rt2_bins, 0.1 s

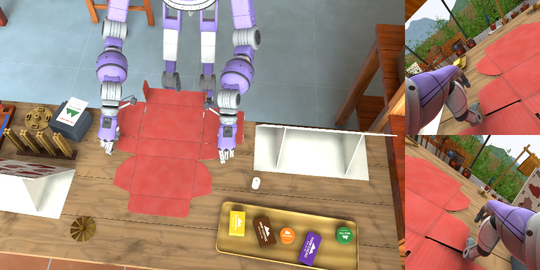R 652 -211 789, 17 -2 -98, 98 -8 17, 27, tips 16 17 106, 16 76 107, 6 43 74, -10 40 66. L 653 206 793, 17 0 -99, -98 -7 -17, 27, tips 16 -17 107, 16 -76 107, 6 -43 74, -10 -40 66. Base. Camera 1316 214 2142, -48 -6 -88, -10 100 -2

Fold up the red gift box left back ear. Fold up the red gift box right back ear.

0 129 128 123 128 128 128 182 128 128 128 128 128 128 128 128 128 128 128 128 128 128 124 128 128 128 183 128 128 128 128 128 128 128 128 128 128 128 128 128 128 128
